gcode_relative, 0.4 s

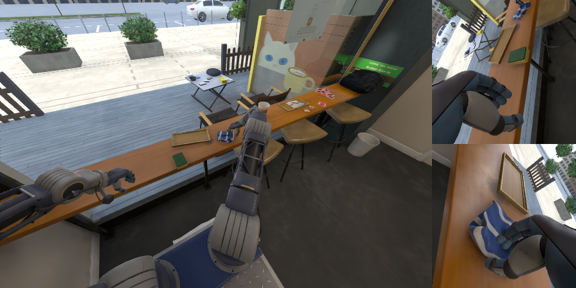R 735 -505 34, 2 2 -100, 65 76 3, 26, tips 13 20 104, 18 58 105, 4 59 105, -10 59 102. L 540 132 197, 0 0 -100, -75 67 0, 28, tips 12 -19 104, 18 -60 105, 3 -59 105, -10 -60 102. Head -28 46. Camera 133 -39 713, 61 -33 -72, -48 -88 0

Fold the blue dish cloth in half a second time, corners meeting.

T1 G91 G1 X0.3 Y0.8 Z-18.2 A0.0 B0.0 C0.0 S25.8
T2 G91 G1 X0.0 Y0.0 Z0.0 A0.0 B0.0 C0.0 S28.0
